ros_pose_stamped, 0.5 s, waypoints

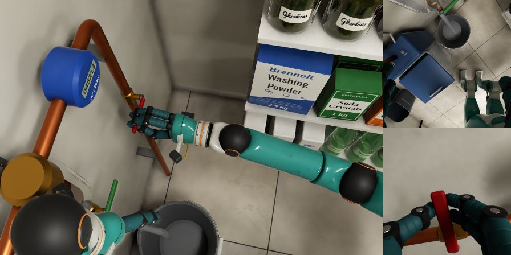R 772 182 825, 71 70 -1, 13 -11 99, 7, tips 0 -19 145, 12 4 145, -12 7 146. L 520 319 1032, 0 0 -100, 0 -100 0, 126, tips 0 75 145, 12 -74 147, -12 -74 147. Camera 406 205 1636, 32 -14 -94, -54 -84 -6
right_pose: {position: {x: 0.7715, y: 0.1825, z: 0.8253}, orientation: {x: 0.329, y: 0.631, z: 0.668, w: 0.216}}
right_gripper: {position: 0.0071}
right_thumb: {thumb_x: 0.0000, thumb_y: -0.0185, thumb_z: 0.1452}
right_index: {index_x: 0.0115, index_y: 0.0042, index_z: 0.1454}
right_middle: {middle_x: -0.0115, middle_y: 0.0071, middle_z: 0.1462}
left_pose: {position: {x: 0.5199, y: 0.3194, z: 1.0319}, orientation: {x: 1.000, y: 0.001, z: 0.000, w: 0.001}}
left_gripper: {position: 0.1261}
left_thumb: {thumb_x: 0.0000, thumb_y: 0.0751, thumb_z: 0.1454}
left_index: {index_x: 0.0115, index_y: -0.0741, index_z: 0.1465}
left_middle: {middle_x: -0.0115, middle_y: -0.0741, middle_z: 0.1465}

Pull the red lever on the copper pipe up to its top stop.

right_pose: {position: {x: 0.7327, y: 0.1452, z: 0.8302}, orientation: {x: 0.328, y: 0.629, z: 0.671, w: 0.217}}
right_gripper: {position: 0.0294}
right_thumb: {thumb_x: 0.0000, thumb_y: -0.0319, thumb_z: 0.1450}
right_index: {index_x: 0.0115, index_y: 0.0249, index_z: 0.1463}
right_middle: {middle_x: -0.0115, middle_y: 0.0251, middle_z: 0.1463}
left_pose: {position: {x: 0.5185, y: 0.3186, z: 1.0329}, orientation: {x: 1.000, y: 0.001, z: 0.000, w: 0.000}}
